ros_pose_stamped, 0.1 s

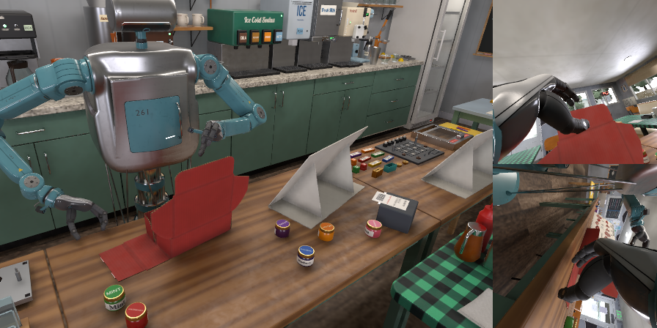R 294 -292 26, 76 9 -64, -7 100 6, 61, tips 15 9 125, 21 84 125, 5 84 125. L 406 54 287, 64 -67 -37, -51 -2 -86, 42, tips 15 -18 125, 21 -75 125, 4 -76 125. Base. Camera 1282 -382 706, -74 51 -44, 55 83 4
right_pose: {position: {x: 0.2935, y: -0.2916, z: 0.0259}, orientation: {x: -0.020, y: 0.906, z: 0.040, w: 0.421}}
right_gripper: {position: 0.0608}
right_thumb: {thumb_x: 0.0146, thumb_y: 0.0087, thumb_z: 0.1245}
right_index: {index_x: 0.0209, index_y: 0.0844, index_z: 0.1253}
right_middle: {middle_x: 0.0047, middle_y: 0.0845, middle_z: 0.1253}
left_pose: {position: {x: 0.4056, y: 0.0544, z: 0.2870}, orientation: {x: -0.453, y: 0.691, z: -0.554, w: 0.102}}
left_gripper: {position: 0.0424}
left_thumb: {thumb_x: 0.0153, thumb_y: -0.0181, thumb_z: 0.1245}
left_index: {index_x: 0.0211, index_y: -0.0754, index_z: 0.1254}
left_middle: {middle_x: 0.0040, middle_y: -0.0757, middle_z: 0.1252}
base: {forward: 0.0000, left: 0.0000, turn_left: 0.000}

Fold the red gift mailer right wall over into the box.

right_pose: {position: {x: 0.2938, y: -0.2915, z: 0.0255}, orientation: {x: -0.020, y: 0.906, z: 0.040, w: 0.421}}
right_gripper: {position: 0.0611}
right_thumb: {thumb_x: 0.0147, thumb_y: 0.0088, thumb_z: 0.1246}
right_index: {index_x: 0.0208, index_y: 0.0846, index_z: 0.1253}
right_middle: {middle_x: 0.0043, middle_y: 0.0848, middle_z: 0.1253}
left_pose: {position: {x: 0.4234, y: 0.0639, z: 0.2543}, orientation: {x: -0.571, y: 0.652, z: -0.493, w: 0.076}}
left_gripper: {position: 0.0426}
left_thumb: {thumb_x: 0.0154, thumb_y: -0.0178, thumb_z: 0.1246}
left_index: {index_x: 0.0211, index_y: -0.0748, index_z: 0.1255}
left_middle: {middle_x: 0.0040, middle_y: -0.0750, middle_z: 0.1247}
base: {forward: 0.0001, left: 0.0000, turn_left: 0.000}
